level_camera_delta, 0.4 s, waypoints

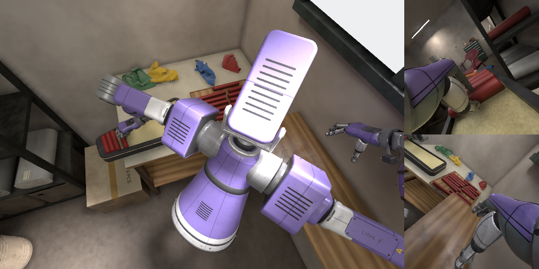R 500 634 325, 0 100 0, -43 0 90, 96, tips 15 -12 123, 21 106 124, 4 106 125, -13 107 122. L -422 928 536, -41 89 -20, 79 45 41, 10, tips 15 -29 124, 15 -64 125, 7 -45 63, -10 -43 55. Base. Camera 1006, 0 86 51, 100 0 0

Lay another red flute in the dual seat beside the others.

R500500500 L500496500500500500502t500502500i500499500m500500500r500500500 B500500500
